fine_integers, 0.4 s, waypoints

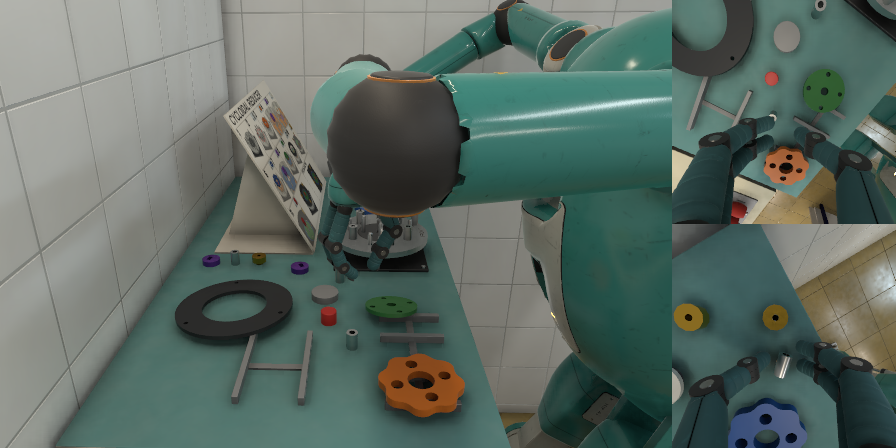R 331 -508 19, -15 -12 -98, -93 36 10, 28, tips 0 -24 145, 12 21 147, -12 21 146. L 382 93 120, 0 0 -100, -84 -54 0, 21, tips 0 20 146, 12 -18 147, -12 -19 147. Base. Camera 325 733 452, 13 -91 -39, -99 -14 0
33085,-50779,1902,16762,-24318,182,2757,0,-2361,14483,1152,2086,14661,-1151,2126,14642,38212,9321,12044,27599,-14996,36,2095,0,1959,14572,1151,-1829,14671,-1152,-1865,14661,0,0,0

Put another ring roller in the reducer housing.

33771,-50150,1775,14325,-20947,1306,3483,0,-3072,14696,1151,2133,14651,-1152,2141,14646,38276,9272,12032,27601,-14998,24,2096,0,1949,14574,1152,-1840,14666,-1151,-1876,14656,14,2,3
